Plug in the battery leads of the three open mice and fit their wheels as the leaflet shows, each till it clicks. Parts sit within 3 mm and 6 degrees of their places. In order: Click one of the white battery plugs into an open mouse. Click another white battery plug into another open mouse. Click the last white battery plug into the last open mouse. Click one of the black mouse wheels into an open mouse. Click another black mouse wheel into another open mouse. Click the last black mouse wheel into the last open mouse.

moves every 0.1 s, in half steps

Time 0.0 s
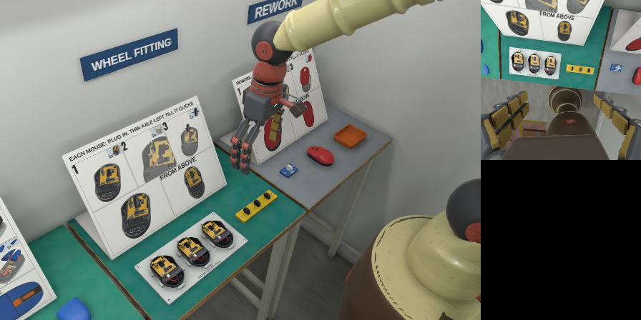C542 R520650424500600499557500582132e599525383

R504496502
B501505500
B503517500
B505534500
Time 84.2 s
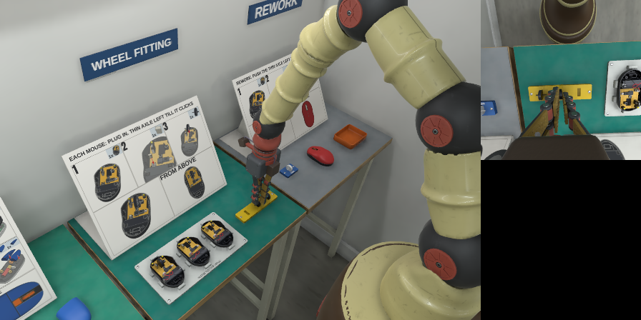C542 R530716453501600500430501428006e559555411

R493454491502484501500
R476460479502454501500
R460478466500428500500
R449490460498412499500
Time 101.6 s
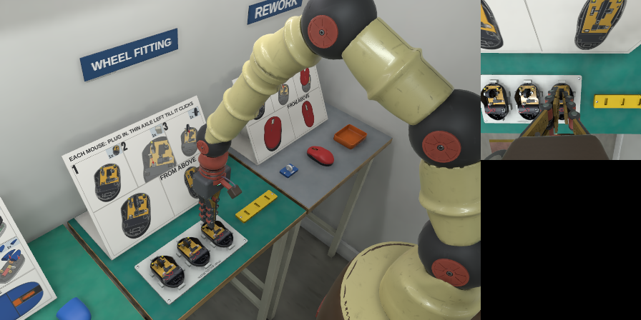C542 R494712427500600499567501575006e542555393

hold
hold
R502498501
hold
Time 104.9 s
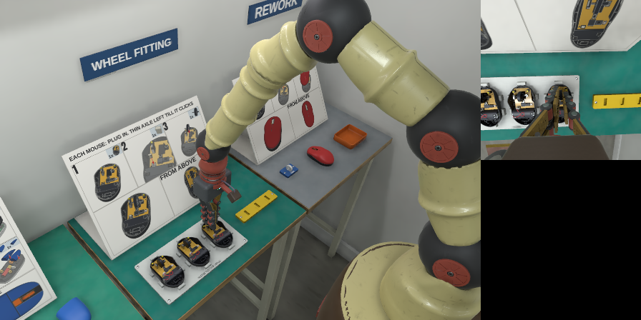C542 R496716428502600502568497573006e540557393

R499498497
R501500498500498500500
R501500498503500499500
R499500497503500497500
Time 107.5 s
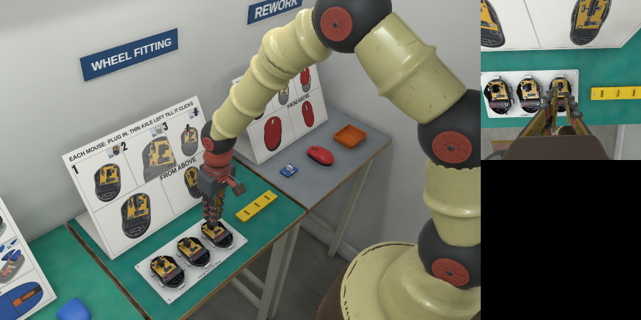C542 R498706424500600500569500573015e545551390

R558440459
R556448458498500499500
R549458464
R533472477
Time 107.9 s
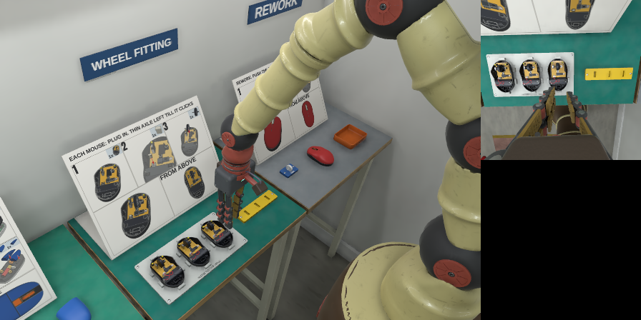C542 R509697417499600500569500573025e556541382

R517486490
hold
hold
hold
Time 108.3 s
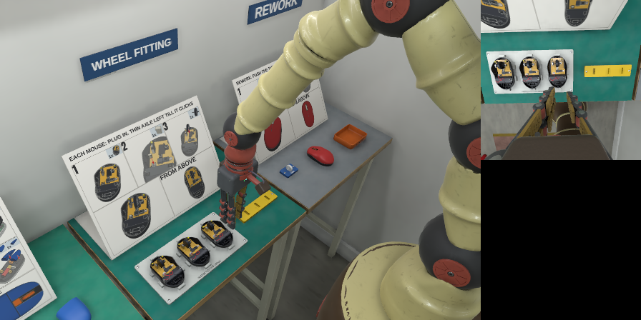C542 R509696416500600499569500573025e557540381

hold
hold
R503498499
hold
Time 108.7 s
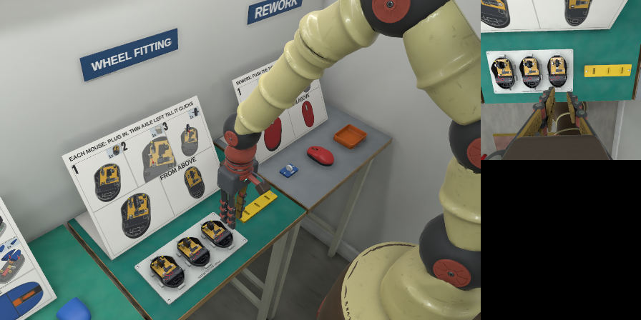C542 R510696416500600499569500573025e557540381

hold
hold
hold
hold
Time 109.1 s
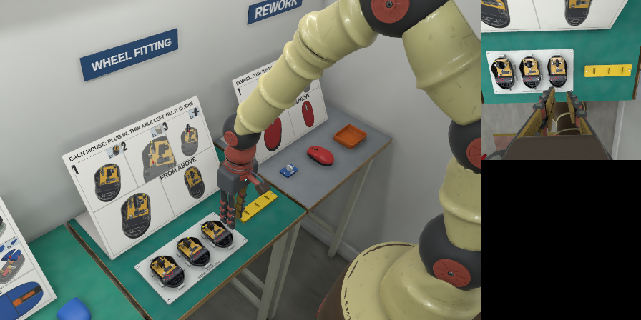C542 R509696416500600499569500573025e557540381

hold
hold
hold
hold
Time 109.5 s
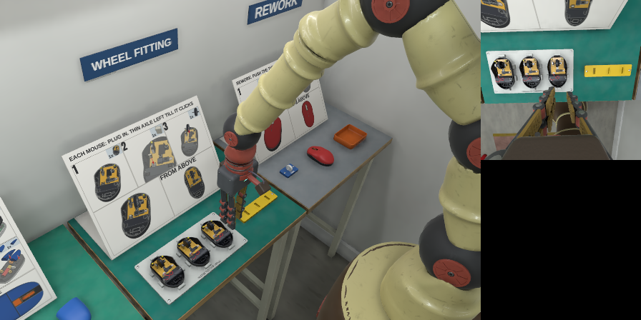C542 R509696416500600499569500573025e557540381

done
